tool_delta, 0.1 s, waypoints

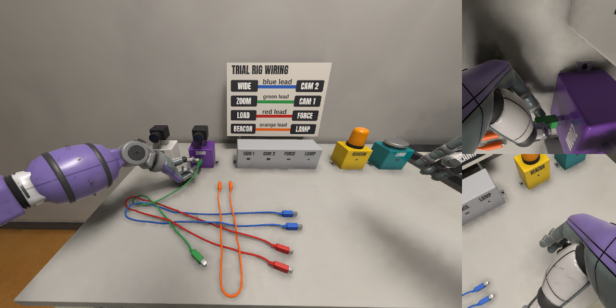R 347 148 213, -66 75 5, 62 50 60, 96, tips 15 -12 123, 21 106 124, 4 106 125, -13 107 122. L -130 339 484, 80 5 60, 3 -100 5, 0, tips 16 -37 124, 16 -59 126, 6 -45 62, -10 -44 56. Base. Camera 390, 0 52 85, 100 0 0

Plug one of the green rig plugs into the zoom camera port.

R500500500500500499500i500500500r500500500 L501501502500501500499t502486495i502514495m500500500r500500500 B500500500
